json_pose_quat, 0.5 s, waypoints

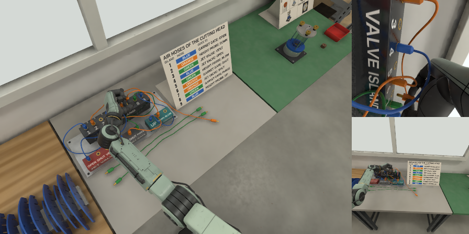R 914 44 133, 30 -85 -44, 95 29 10, 3, tips 23 38 129, 25 66 130, 8 54 76, -13 52 68. Base. Camera 384 187 948, 36 -30 -88, -52 -85 7
{"arm": {"position": [0.914, 0.044, 0.133], "rotation": [0.451, 0.528, 0.664, -0.280], "gripper": 0.003, "thumb": [0.023, 0.038, 0.129], "index": [0.025, 0.066, 0.130], "middle": [0.008, 0.054, 0.076], "ring": [-0.013, 0.052, 0.068]}, "base": [0.000, 0.000, 0.000]}

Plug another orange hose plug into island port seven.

{"arm": {"position": [0.918, 0.043, 0.117], "rotation": [0.465, 0.513, 0.656, -0.302], "gripper": 0.000, "thumb": [0.023, 0.047, 0.126], "index": [0.026, 0.060, 0.128], "middle": [0.008, 0.054, 0.075]}}
